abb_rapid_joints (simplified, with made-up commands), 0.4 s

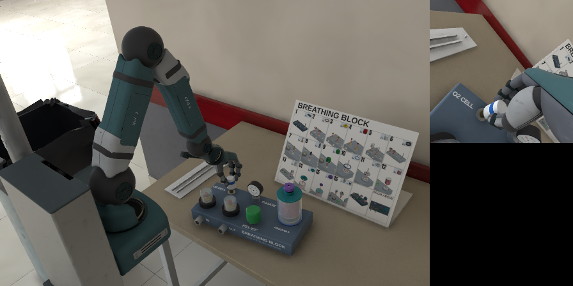R joints 3 24 143 -24 -9, 463 -13 106, 0 -9 -100, 100 6 0, 21, tips 15 28 124, 22 64 125, 4 64 125. Torso joints 693. Base. Camera -354 -816 996, 58 61 -54, 66 -74 -12
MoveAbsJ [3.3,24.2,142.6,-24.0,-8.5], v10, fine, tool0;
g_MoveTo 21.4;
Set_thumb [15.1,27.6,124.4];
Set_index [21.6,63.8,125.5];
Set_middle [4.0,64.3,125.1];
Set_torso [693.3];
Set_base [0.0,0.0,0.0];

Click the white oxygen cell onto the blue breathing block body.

MoveAbsJ [3.4,25.1,142.4,-24.6,-5.2], v20, fine, tool0;
g_MoveTo 6.7;
Set_thumb [17.0,43.2,119.5];
Set_index [20.7,53.3,122.3];
Set_middle [4.4,59.3,123.2];
Set_base [0.1,0.0,0.0];
